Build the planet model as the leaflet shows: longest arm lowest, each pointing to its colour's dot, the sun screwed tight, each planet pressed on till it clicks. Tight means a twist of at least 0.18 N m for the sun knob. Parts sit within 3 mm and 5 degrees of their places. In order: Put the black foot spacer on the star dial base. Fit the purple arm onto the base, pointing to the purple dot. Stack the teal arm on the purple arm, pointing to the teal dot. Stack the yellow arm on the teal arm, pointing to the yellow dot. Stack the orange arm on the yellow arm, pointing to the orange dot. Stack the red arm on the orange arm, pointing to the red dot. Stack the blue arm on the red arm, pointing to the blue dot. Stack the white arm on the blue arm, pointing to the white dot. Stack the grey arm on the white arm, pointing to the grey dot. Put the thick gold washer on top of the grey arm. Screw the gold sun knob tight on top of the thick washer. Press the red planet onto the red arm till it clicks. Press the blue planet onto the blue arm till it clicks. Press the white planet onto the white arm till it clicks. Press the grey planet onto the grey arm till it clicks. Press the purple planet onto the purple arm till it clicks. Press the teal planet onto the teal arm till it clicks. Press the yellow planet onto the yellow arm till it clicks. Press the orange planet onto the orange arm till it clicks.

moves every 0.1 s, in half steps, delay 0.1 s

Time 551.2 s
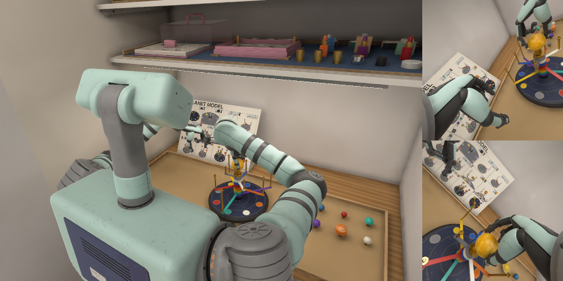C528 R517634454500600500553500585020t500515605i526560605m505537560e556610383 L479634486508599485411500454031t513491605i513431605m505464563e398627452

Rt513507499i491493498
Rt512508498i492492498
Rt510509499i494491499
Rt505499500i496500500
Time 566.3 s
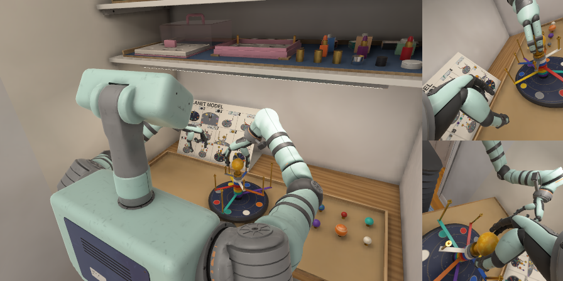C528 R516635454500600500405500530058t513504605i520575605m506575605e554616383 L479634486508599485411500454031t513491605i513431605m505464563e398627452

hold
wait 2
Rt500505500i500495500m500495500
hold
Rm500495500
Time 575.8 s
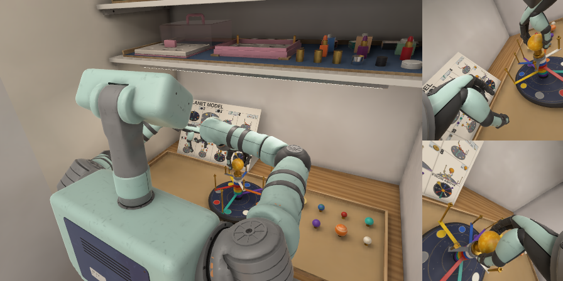C528 R517637454500600500592500539044t512510604i520567605m506567605e547595390 L479634486508599485411500454031t513491605i513431605m505464563e398627452

hold
Ri500502500
hold
R501496497m499500500
R499492498500492500500
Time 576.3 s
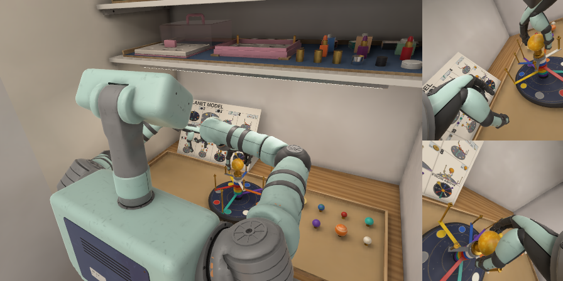C528 R517637454500600500592500539058t512504604i520575605m506575605e547595390 L479634486508599485411500454031t513491605i513431605m505464563e398627452

R496486497500478500500e512496493
R498488497500452500500e531516482
R500494496500426500500
R502496495501414502500
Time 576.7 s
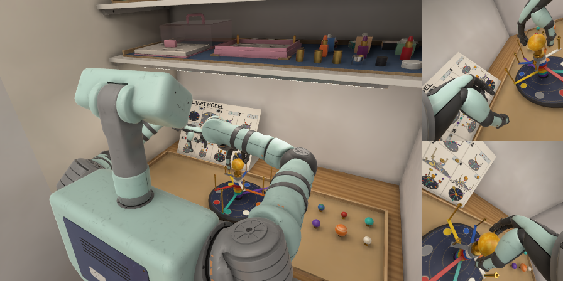C528 R516635454500600500578500562058t512504604i520575605m505575605e550596388 L479634486508599485411500454031t513491605i513431605m505464563e398627452

R503498496501410502500
R503498496503410501500
R501498497501410502500
R499498498500410500500
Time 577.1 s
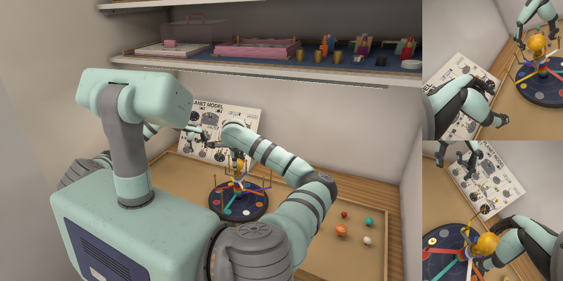C528 R517635454500600500521500598058t512504604i520575605m505575605e561609380 L479634486508599485411500454031t513491605i513431605m505464563e398627452

R499498498501410502500
R501496497501410502500e503528489
R503496496501410502500e492522502
R501498497499410503500e481510515
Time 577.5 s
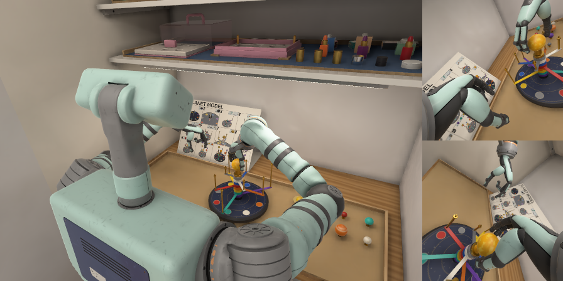C528 R516635454500600500454500589058t512504604i520575605m505575605e564615375 L479634486508599485411500454031t513491605i513431605m505464563e398627452

R499498498499410503500e471496526
R499496498500410500500e462484535
R500496496502412499500e453474542
R500496496503442501500
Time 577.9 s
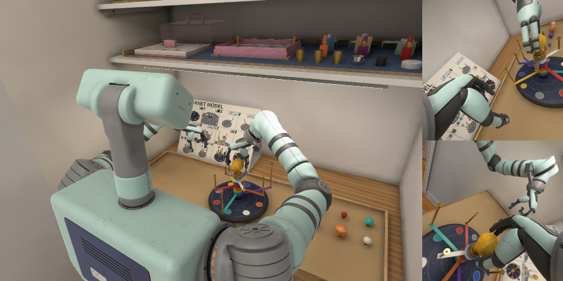C528 R516635454500600499408500539058t512504604i520575605m505575605e558615380 L479634486508599485411500454031t513491605i513431605m505464563e398627452

R498496497500478500500
hold
R503496496
hold
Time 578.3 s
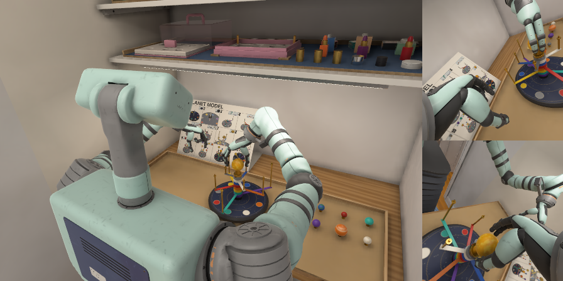C528 R516635454499600499402499521058t512504604i520575605m505575605e554612384 L479634486508599485411500454031t513491605i513431605m505464563e398627452

R501498497
hold
hold
R501498497
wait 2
R500496496t500502500i500499500m500498500
R501496493t500505500i500495500m500495500
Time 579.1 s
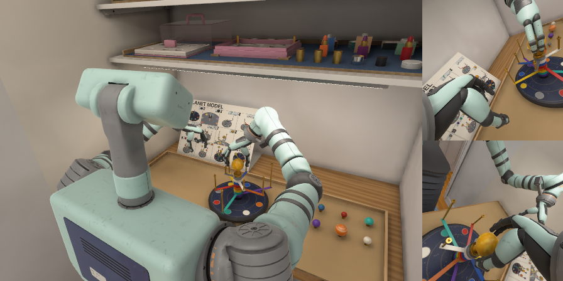C528 R516635454499600499402500521058t512504604i520575605m505575605e554612384 L479634486508599485411500454031t513491605i513431605m505464563e398627452

Rt500505500
Rt500505500i500495500m500495500
Rt500505500i500495500m500495500
Ri500495500m500495500
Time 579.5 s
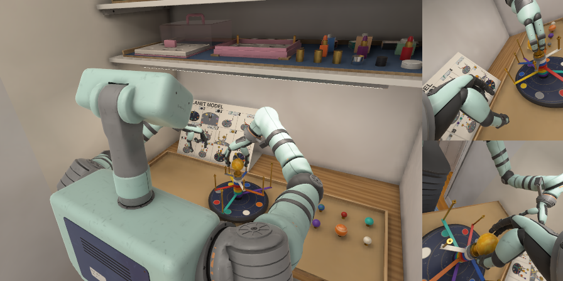C528 R516635454499600499402500521049t513509604i520570605m505570605e554612384 L479634486508599485411500454031t513491605i513431605m505464563e398627452

Rt500499500i500495500m500495500
Rt500499500i500495500m500495500
Ri500495500m500495500
Ri500495500m501500500
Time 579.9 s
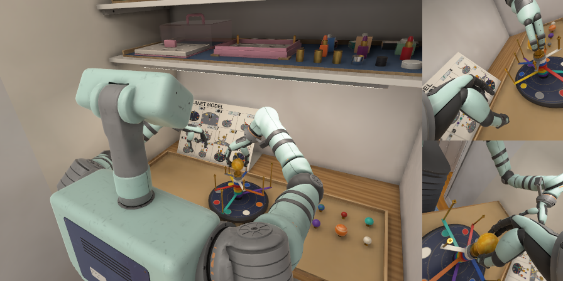C528 R516635454499600499402500521043t513509604i520565605m505565605e554612384 L479634486508599485411500454031t513491605i513431605m505464563e398627452

Rt500505500i500498500m500498500
Rt501513499i500496499m500495499
Rt501520497i499493498m500491497
Rt501517497m500492497
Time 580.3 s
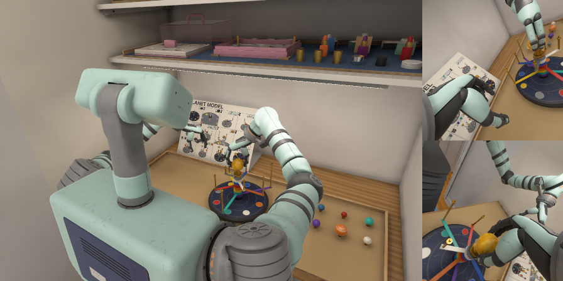C528 R516635454499600499402500521040t513511605i520563605m505564606e554612384 L479634486508599485411500454031t513491605i513431605m505464563e398627452

Rt500514498i499492499
hold
R500494496m500492498
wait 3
R503496496500506500500
R501496497500510500500
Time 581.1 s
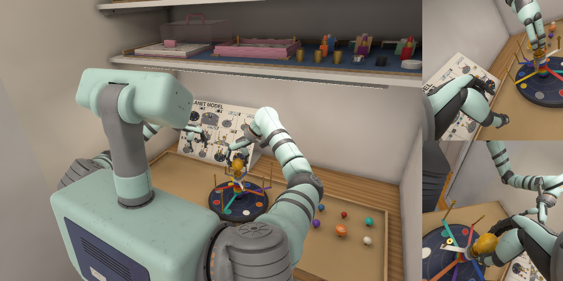C528 R516635454500600499402500521039t513512604i520563606m505563605e554612383 L479634486508599485411500454031t513491605i513431605m505464563e398627452

R500498496502516499500
R503498496503522501500t501514498
R503498496501524502500
R501500497500524500500t502515498m500491498
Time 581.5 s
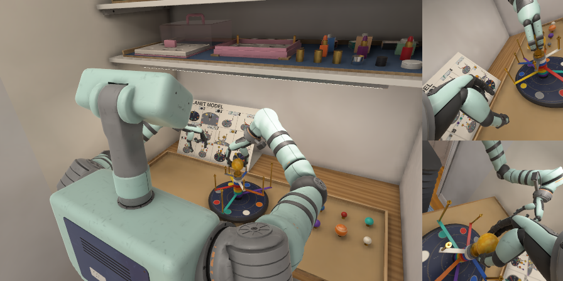C528 R516635454500600500406500533038t512512604i520563606m505563605e557614381 L479634486508599485411500454031t513491605i513431605m505464563e398627452

R501500497500522500500t502517497i499491498
R503500496500522500500t502519497i499490498m499489497
R503500496500524500500t502520497
R503498496501524502500
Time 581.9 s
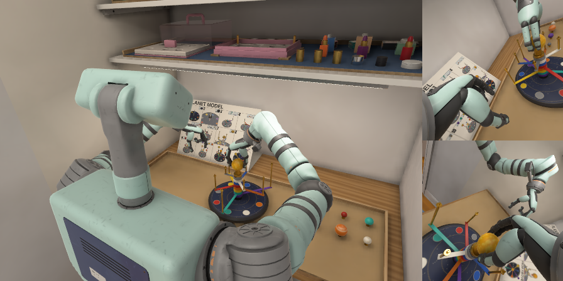C528 R516635454500600500413500549038t512512604i520562605m506563605e559615379 L479634486508599485411500454031t513491605i513431605m505464563e398627452

R503500496501524502500t503520496
R503500496500524500500
R503498496500522500500
R503498496500522500500
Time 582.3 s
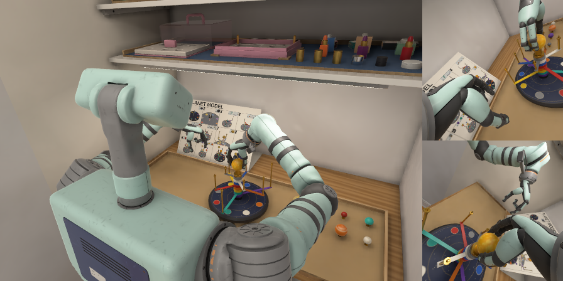C528 R516635454500600500424500565037t513512604i520562605m505563605e562616377 L479634486508599485411500454031t513491605i513431605m505464563e398627452

R501498497500524500500
R503500496500524500500
R502498495500524500500t501516497i499491498m500491497
R502498495500524500500t501518497i498490498m500489497
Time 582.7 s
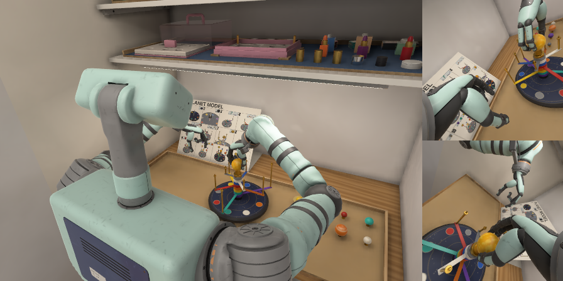C528 R516635454500600500437500577037t513513604i520563605m505563605e563616375 L479634486508599485411500454031t513491605i513431605m505464563e398627452

R503500496500522500500i498489498
R503498496500522500500t502519497
R503498496500524500500
R503498496500524500500
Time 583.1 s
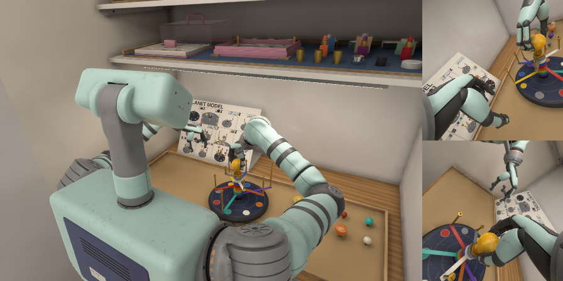C528 R516635454500600500451500587038t513513604i520563605m505563605e565615375 L479634486508599485411500454031t513491605i513431605m505464563e398627452

R502498495500524500500
R502500495500522500500
R502498495500522500500
R502498495500524500500
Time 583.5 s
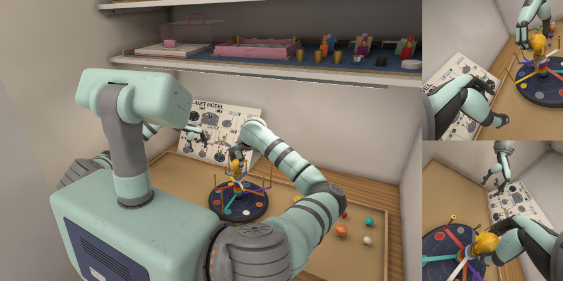C528 R516636454499600500468500595037t514513604i520563605m505563605e565614374 L479634486508599485411500454031t513491605i513431605m505464563e398627452

R503500496500524500500
R502498495500524500500
R502498495499522498500t500518497
R502498495499522498500
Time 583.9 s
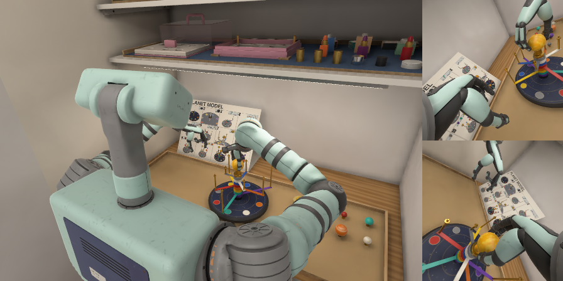C528 R517636454499600500486500599037t514513605i520563605m505564605e565612375 L479634486508599485411500454031t513491605i513431605m505464563e398627452

R502500495500524500500
R502500495500524500500
R502498495500524500500
R502498495500522500500
